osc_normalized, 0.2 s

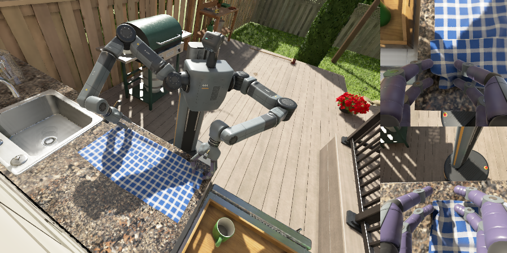R 124 -545 32, -39 38 -84, 71 71 0, 42, tips 22 -30 176, 22 31 176, -22 32 176, -22 -32 176. L 557 -156 29, 30 -30 -90, -70 -71 0, 41, tips 22 30 176, 22 -31 176, -22 -32 176, -22 33 176. Camera 1010 -460 864, -66 28 -69, 26 96 14

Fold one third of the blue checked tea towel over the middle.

[-0.015, -0.018, -0.002, 0.000, 0.000, 0.000, 0.42, 0.000, 0.000, 0.000, 0.000, 0.000, 0.000, 0.000, -0.006, -0.001, 0.000, 0.000, 0.000, 0.013, 0.015, 0.005, 0.000, 0.000, 0.000, 0.42, 0.000, 0.000, 0.000, 0.000, 0.000, 0.000, 0.000, 0.000, 0.000, 0.000, -0.017, 0.000]
